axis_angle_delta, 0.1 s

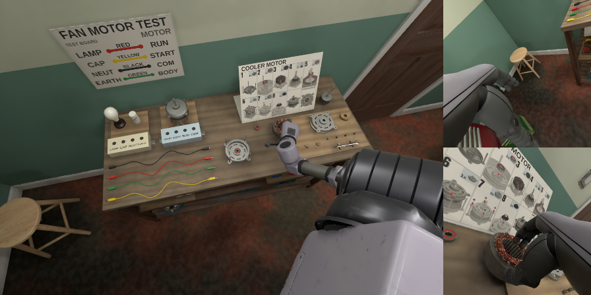R 208 -631 79, 10 -38 -92, 24 -89 39, 48, tips 15 15 124, 23 78 125, 5 78 125, -11 40 66, -27 37 59. L 265 414 197, 0 0 -100, -99 -14 0, 96, tips 15 12 123, 26 -105 124, 5 -106 125, -16 -106 122, -40 -102 103. Base. Head -57 65. Camera 193 -51 953, 23 -35 -91, -84 -54 0

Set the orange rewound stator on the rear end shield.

right position: 0.0 0.1 -2.4; rotation: 0.51 -0.61 0.60 0.1; thumb: 0.0 0.0 0.0; ring: 0.0 0.0 0.0; little: 0.0 0.0 0.0
left position: 0.0 0.0 0.0; thumb: 0.0 0.0 0.0; index: 0.0 0.0 0.0; middle: 0.0 0.0 0.0
base: 0.0 0.0 0.0
